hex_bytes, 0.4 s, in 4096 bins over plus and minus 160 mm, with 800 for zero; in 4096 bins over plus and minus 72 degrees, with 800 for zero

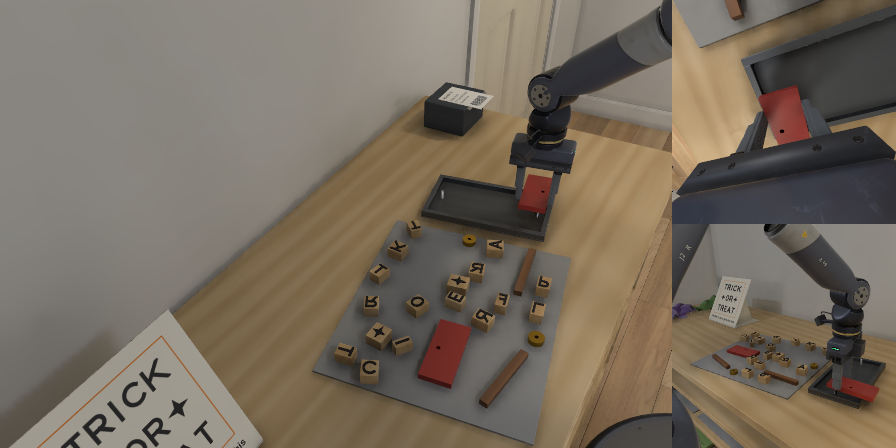R 344 702 916, -2 100 -4, -91 0 41, 51. Camera 1553, -5 63 77, 100 7 0

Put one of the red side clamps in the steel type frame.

7F780084A8008008009D3
